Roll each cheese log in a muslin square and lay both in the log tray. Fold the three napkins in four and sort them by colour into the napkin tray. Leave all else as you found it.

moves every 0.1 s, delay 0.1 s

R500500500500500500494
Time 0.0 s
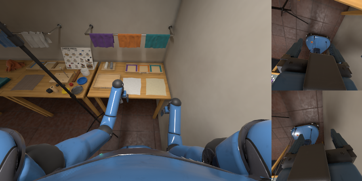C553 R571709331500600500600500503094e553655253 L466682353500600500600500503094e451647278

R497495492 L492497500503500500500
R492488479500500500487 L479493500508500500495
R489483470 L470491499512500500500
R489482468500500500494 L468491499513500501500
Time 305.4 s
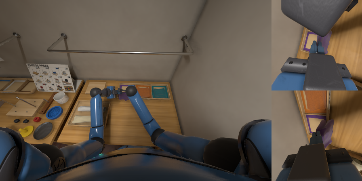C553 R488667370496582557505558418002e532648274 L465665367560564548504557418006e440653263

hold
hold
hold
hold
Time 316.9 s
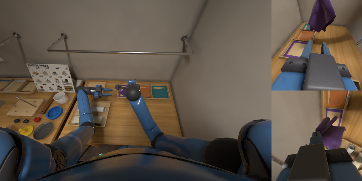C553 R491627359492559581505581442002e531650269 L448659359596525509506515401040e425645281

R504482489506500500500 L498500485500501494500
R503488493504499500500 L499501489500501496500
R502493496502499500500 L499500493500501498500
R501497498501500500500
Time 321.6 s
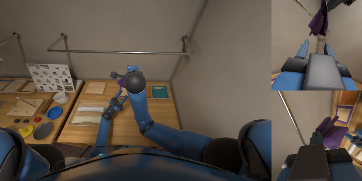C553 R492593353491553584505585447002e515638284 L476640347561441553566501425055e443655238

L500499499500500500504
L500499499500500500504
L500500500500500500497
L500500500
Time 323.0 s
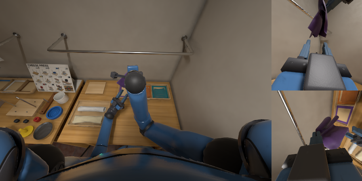C553 R492594353492553584505585447002e515638284 L478639349555437555573506432044e443655240

L505493505508490499494
L504492505508490499500
L504491504508491499494
L502492503508490499500
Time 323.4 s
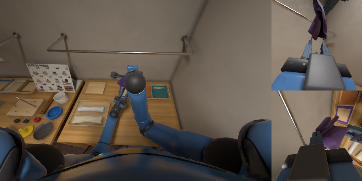C553 R492594353492553584505585447002e515638284 L481635352545429554583512446032e443655244

L501491502507491499500
L501489503504494499500
L501486503
L500486502
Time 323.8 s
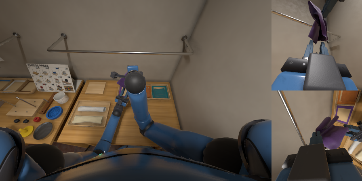C553 R492594353491553584505585447002e515638284 L481631353537423552589515458026e444655247

L500489501501500500503
L500493500
L500495500500500500500
hold
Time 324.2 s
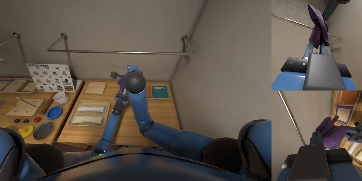C553 R492594353491553584505585447002e515638284 L482626354537423551590515458026e444655247

L500499500500500500503
L500500500500500500495
hold
hold
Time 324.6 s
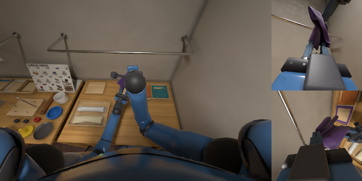C553 R492594353492553584505585447002e515638284 L482626354537423552590515458029e444655247

hold
hold
hold
L500499499497500501500
L500499498494499503503
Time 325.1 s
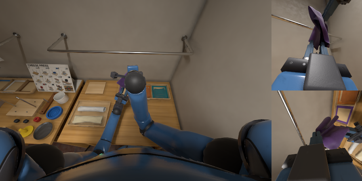C553 R492594353491553584505585447002e515638284 L482626354538424553589515458024e444655246

L500500497492498504500
L501500498491499504500
L501500498492499504500
L500500498494499503495
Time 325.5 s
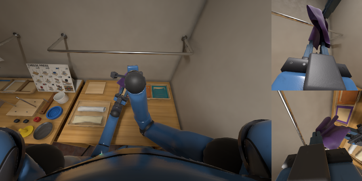C553 R492593353491553584505585447002e515638284 L482626353541434563589516458027e442655239

L500500499496499502500
hold
L500499500500500500505
L500499500500500500478
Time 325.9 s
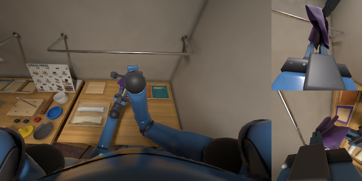C553 R492594353492553584505585447002e515638284 L482626353542437565589516458022e442655236

hold
L500500500
hold
hold
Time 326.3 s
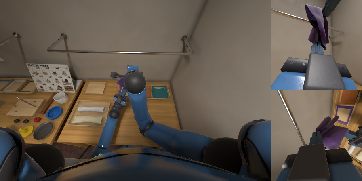C553 R492594353492553584505585447002e515638284 L482626353542437565589516458002e442655236

hold
hold
hold
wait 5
L499499500501500501500
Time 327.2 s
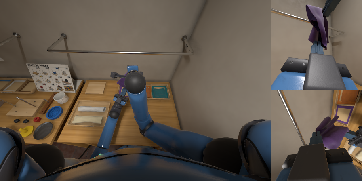C553 R492594353491553584505585447002e515638284 L482626353542437565589516458002e442655236

R501500499 L497498501501499503500
R501501499 L494497502501497506500
R502502500 L491495502502496509500
R502502500 L489493503503495511500
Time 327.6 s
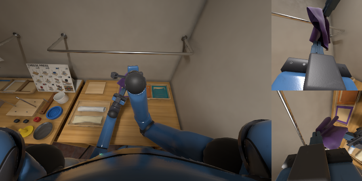C553 R493594353491553584505585447002e515638284 L479625354545439565589524462002e442655236

R502502499 L488492504503494512500
R503503499 L488491504503494512500
R503503500 L489491504503494513500
R502502500 L490491503503494513500
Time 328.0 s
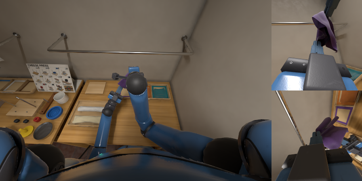C553 R494595353491553584505585447002e516639283 L475622355549444567586540470002e443655236

R502502499 L491490503503495513500
R502502499 L492490503502495513500
R502501500 L493490503502494513500
R502501500 L494489502503494513500
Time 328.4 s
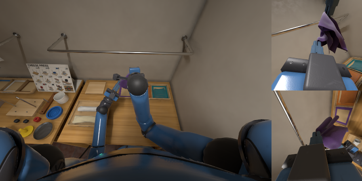C553 R495596353491553584505585447002e518640283 L470617357555453569577560480002e443655237

R502502499 L494488502503495513500
R502502499 L494489502503495512500
R502502500 L495490502502496510500
L497492501501497507500
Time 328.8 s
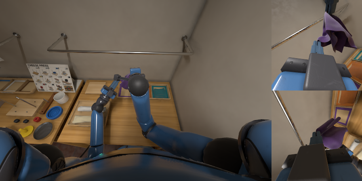C553 R495597353491553584505585447002e518641282 L468613358557459571568573487002e444655238

R501500499 L499495501501498504500
hold
hold
hold
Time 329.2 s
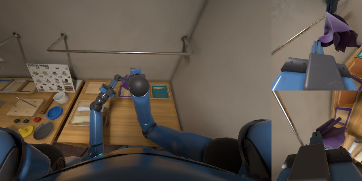C553 R496597353491553584505585447002e519641282 L467611358557462572564576490002e443655239

hold
hold
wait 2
L500500499500500501500
hold
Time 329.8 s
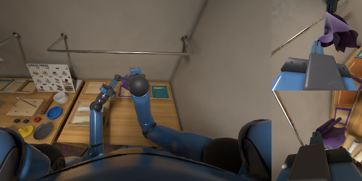C553 R496597353491553584505585447002e519641282 L467611358558462572564576490002e444655239

L500499500
hold
hold
L500500500
R500500500
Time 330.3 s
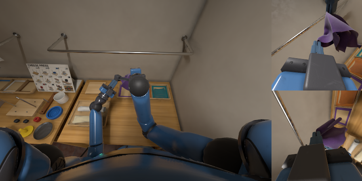C553 R496597353491553584505585447002e519641282 L467611358558462572564577489002e444655239

hold
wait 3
R500501500 L500499500500500501500
R500503500 L500499500500499504500
R501507500499499500500 L500498500500498507500
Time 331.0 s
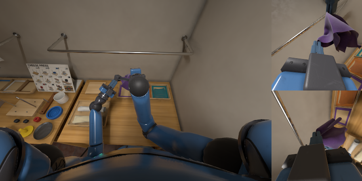C553 R496598353492553584505585447002e519641281 L467611358558463573562578490002e444655239

R501511500499498500500 L501497501500497510500
R501513500499498500500 L501496501500496513500
R501515500499498500500 L500496501500495515500
R501516500498498500500 L500496502499495515500
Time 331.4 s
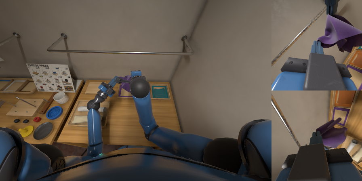C553 R496604353489555583507584445002e523644278 L468610358560474576547588493002e443655241

R501515499498498500500 L500497502499495515500
R500515499498497500500 L500497501499496515500
R499516500499497500500 L499496501499496515500
R499518500498497500500 L499497501499494515500
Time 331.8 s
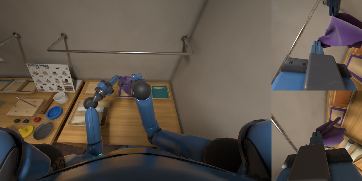C553 R496611353486557581509582443002e528647274 L467608359559489580526596494002e443655244

R499519499498497500500 L500497501498493515500
R499519499498497500500 L501497501496493514500
R499519499498497499500 L501497502496494513500
R498518500498498499500 L501498502497494513500
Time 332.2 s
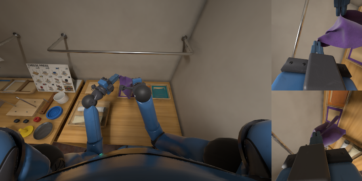C553 R496619353483560578512580441002e533650270 L467607360551505586505599492002e443655248

R498516500498498500500 L501499501497495511500
R499511500499498500500 L501499500498496507500
R500506500500499500521 L500499500499497505500
hold
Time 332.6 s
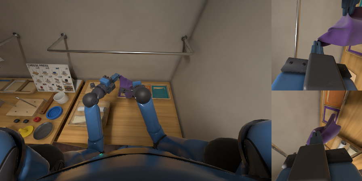C553 R495625353481561577514579440002e535651267 L468607360544513589494599489002e443655250

hold
R499500500
hold
hold
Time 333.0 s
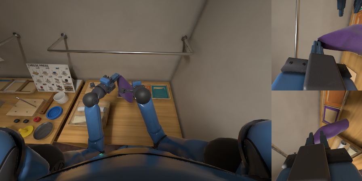C553 R495625353481561577514579440023e535651267 L468606360544513589493599488002e443655251

R501499498500500500507
R503497493
R505494487500500500507
R506493485
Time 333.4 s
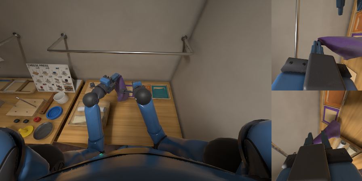C553 R496624350481561577514579440037e536651266 L468606360544513589493599489002e443655251

R506494486
R504497491
hold
hold
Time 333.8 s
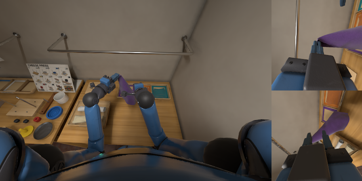C553 R498622346481561577514579440037e536652264 L468606360544513589493599489002e443655251

hold
hold
hold
hold
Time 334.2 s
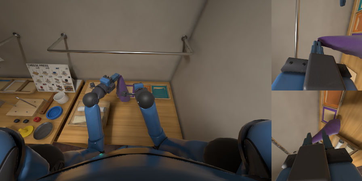C553 R498622346481561577514579440037e536652264 L468606360544513589493599489002e443655251

hold
hold
hold
hold
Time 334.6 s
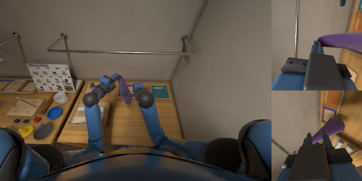C553 R498622346481561577514579440037e536652264 L468606360544513589493599489002e443655251

hold
hold
hold
hold
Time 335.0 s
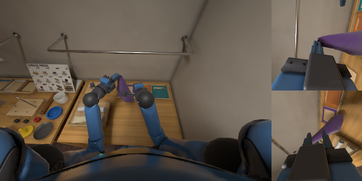C553 R498622346481561577514579440037e536652264 L468606360544513589493599489002e443655251

hold
hold
hold
hold
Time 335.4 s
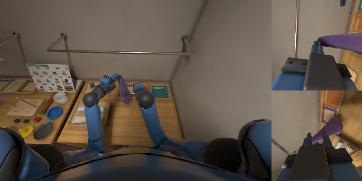C553 R498622346481561577514579440037e536652264 L468606360544513589493599489002e443655251

hold
hold
hold
hold
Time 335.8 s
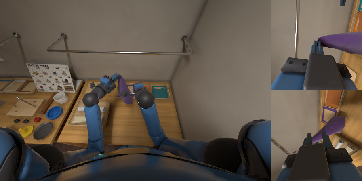C553 R498622346481561577514579440037e536652264 L468606360544513589493599489002e443655251

hold
hold
hold
hold
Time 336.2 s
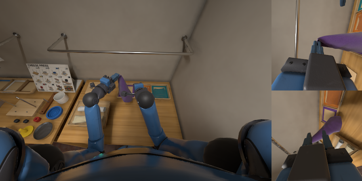C553 R498622346481561577514579440037e536652264 L468606360544513589493599489002e443655251

hold
hold
hold
hold
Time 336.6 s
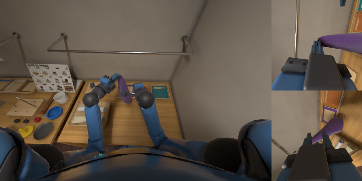C553 R498622346481561577514579440037e536652264 L468606360544513589493599489002e443655251

hold
hold
hold
hold
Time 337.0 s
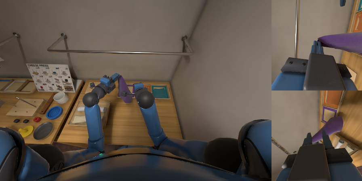C553 R498622346481561577514579440037e536652264 L468606360544513589493599489002e443655251

hold
hold
hold
hold
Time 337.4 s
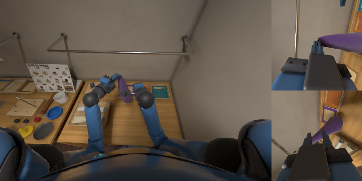C553 R498622346481561577514579440037e536652264 L468606360544513589493599489002e443655251

hold
hold
hold
hold
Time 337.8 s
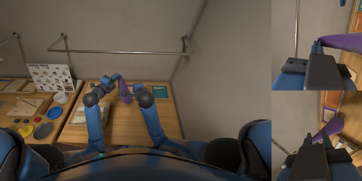C553 R498622346481561577514579440037e536652264 L468606360544513589493599489002e443655251

hold
hold
hold
hold
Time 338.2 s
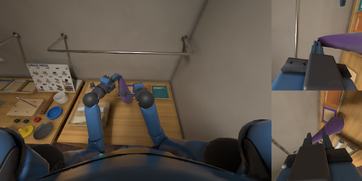C553 R498622346481561577514579440037e536652264 L468606360544513589493599489002e443655251

hold
hold
hold
hold
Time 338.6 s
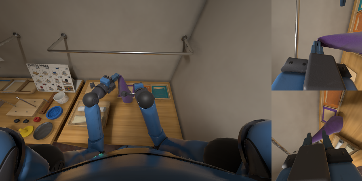C553 R498622346481561577514579440037e536652264 L468606360544513589493599489002e443655251

hold
hold
hold
hold
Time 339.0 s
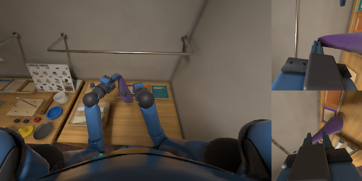C553 R498622346481561577514579440037e536652264 L468606360544513589493599489002e443655251

hold
hold
hold
hold
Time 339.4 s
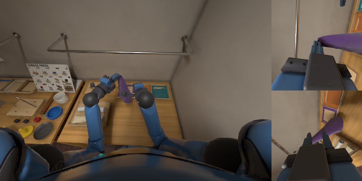C553 R498622346481561577514579440037e536652264 L468606360544513589493599489002e443655251

hold
hold
hold
hold
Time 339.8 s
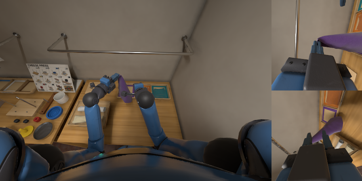C553 R498622346481561577514579440037e536652264 L468606360544513589493599489002e443655251

hold
hold
hold
hold
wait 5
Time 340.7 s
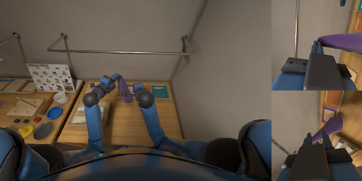C553 R498622346481561577514579440037e536652264 L468606360544513589493599489002e443655251

hold
hold
hold
hold
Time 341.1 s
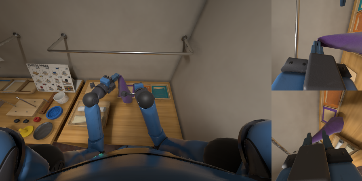C553 R498622346481561577514579440037e536652264 L468606360544513589493599489002e443655251

hold
hold
hold
hold
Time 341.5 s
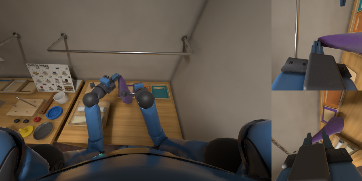C553 R498622346481561577514579440037e536652264 L468606360544513589493599489002e443655251

hold
hold
hold
hold
R501501500500499501500 L501500499500502500500
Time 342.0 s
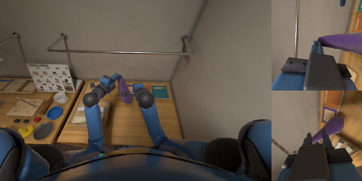C553 R498622346481561577514579440037e536652264 L468606360544513589493599489002e443655251

R503503500499499503505 L501499499500503500500
R506506500499499506500 L501499499500506500500
R508510500499498508503 L502499499500509500500
R510514501499496511500 L503499499499511500500
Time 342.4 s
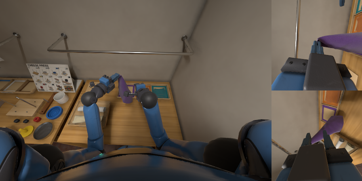C553 R500625346475561575509579439042e541653261 L468606360551513585492599489002e442654253

R511517502499496514500 L504499498499513501500
R511518502499496515500 L504498497500515501500
R510518502498496515500 L503498497500516500500
R508518503498496515500 L502499497500515500500
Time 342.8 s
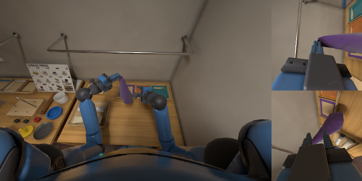C553 R504633347457555572496578438040e549655250 L470606359568514572490599491002e440653260

R507517504499496514503 L502499497500515500500
R506518504499496514500 L503499497499515500500
R504518503498496515504 L502499497499515501500
R503515502495496514500 L502499497500513501500
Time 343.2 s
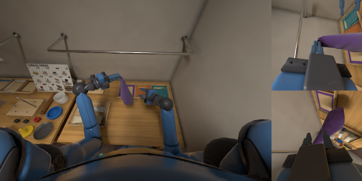C553 R507641349442545567482574435044e552655241 L471605358583514554488599493002e437651268

R502512502493496513500 L501499498500510500500
R500510502492496512500 L502500498500509500500
R500510502491496511500 L502500498500509500500
R500510502491495511500 L501499498500508500500
